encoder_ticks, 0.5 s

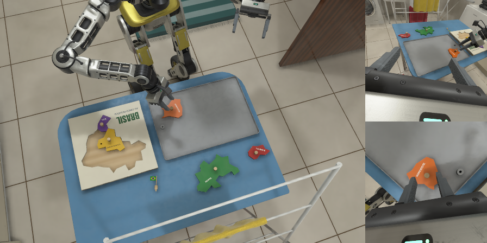R joints 65 63 -76 118 -112 60 17, 455 -192 74, 38 31 -87, 63 -77 0, 44. L joints 11 36 18 137 -105 79 -12, 413 207 257, 68 -64 -36, -70 -71 -5, 110. Torso joints 355. Base. Camera 898 -438 1219, -28 21 -94, 51 86 4
2790,2765,1187,3393,774,2726,2244,44,2175,2454,2258,3608,859,2945,1909,110,355,0,0,2048

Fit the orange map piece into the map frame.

2763,2730,1141,3345,721,2670,2253,44,2175,2454,2258,3609,859,2945,1910,110,355,0,0,2048
